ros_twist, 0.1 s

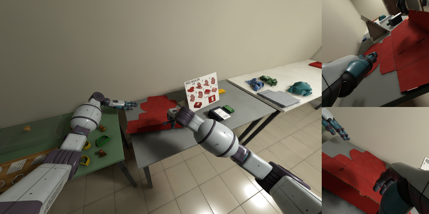R 655 -74 914, 11 2 -99, 98 15 11, 61, tips 22 18 153, 30 100 155, 6 100 155. L 828 321 839, 8 -15 -99, -48 86 -17, 36, tips 72 -128 92, 38 -178 119, 6 -190 126. Base. Head 0 42. Camera 157 0 1516, 74 0 -67, 0 -100 0

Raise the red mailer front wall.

right_twist: {linear: {x: 0.006, y: 0.000, z: -0.051}, angular: {x: 0.00, y: 0.00, z: 0.00}}
right_gripper: {position: 0.062}
right_thumb: {thumb_x: 0.000, thumb_y: -0.029, thumb_z: 0.000}
right_index: {index_x: 0.000, index_y: 0.000, index_z: 0.000}
right_middle: {middle_x: 0.000, middle_y: 0.018, middle_z: 0.000}
left_twist: {linear: {x: 0.000, y: 0.000, z: 0.000}, angular: {x: 0.00, y: 0.00, z: 0.00}}
left_gripper: {position: 0.035}
left_thumb: {thumb_x: 0.000, thumb_y: 0.000, thumb_z: 0.000}
left_index: {index_x: 0.000, index_y: 0.000, index_z: 0.000}
left_middle: {middle_x: 0.000, middle_y: 0.000, middle_z: 0.000}
cmd_vel: {linear: {x: 0.000, y: 0.000}, angular: {z: 0.00}}
head: {pan: 0.00, tilt: 0.00}
